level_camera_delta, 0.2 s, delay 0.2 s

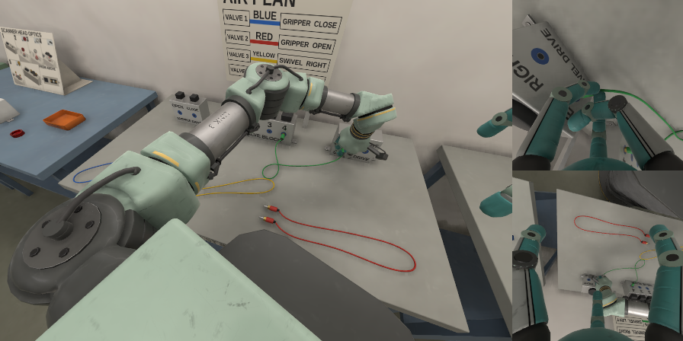R 298 151 120, 0 100 0, -80 0 60, 142, tips 0 -82 147, 71 41 147, -71 41 147. L 314 477 482, 11 94 33, -31 34 -89, 14, tips 0 -28 102, 6 -2 144, -10 -2 147. Base. Head 36 49. Camera 536, 0 76 65, 100 0 0

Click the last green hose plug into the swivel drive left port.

R500500500500500500500 L504498514500500500499i488500493m516505491 B500500500
